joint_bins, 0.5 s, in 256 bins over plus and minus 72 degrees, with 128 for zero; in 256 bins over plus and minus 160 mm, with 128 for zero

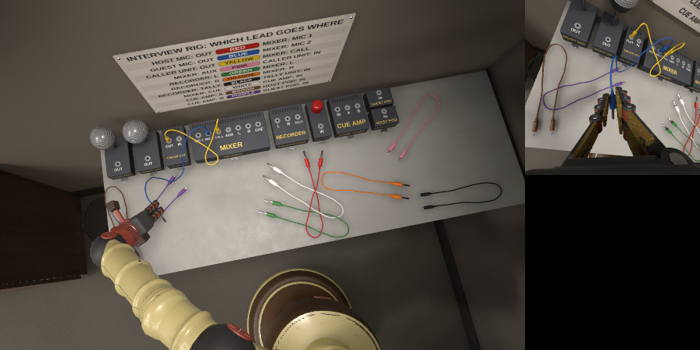R joints -65 27 17 86 -36 46 -128, 421 569 174, 45 -4 -89, 54 -79 30, 12. Torso joints 196. Base. Camera 327 219 1294, 21 3 -98, 11 -99 -1

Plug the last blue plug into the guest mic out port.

125 132 139 120 76 128 185 1 128 128 128 128
